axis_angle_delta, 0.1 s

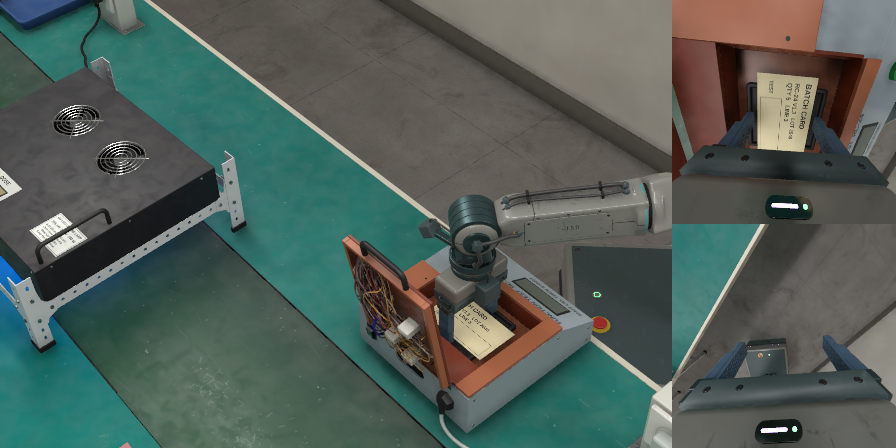R 725 -239 325, 0 0 -100, 0 -100 0, 110. L 481 545 81, 1 0 -100, -70 -71 0, 84. Camera 488 1674 1394, 12 -71 -70, -99 -11 -6

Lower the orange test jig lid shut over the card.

right position: 0.0 0.0 0.0; rotation: 0.52 -0.82 -0.25 0.1
left position: 0.0 0.0 0.9
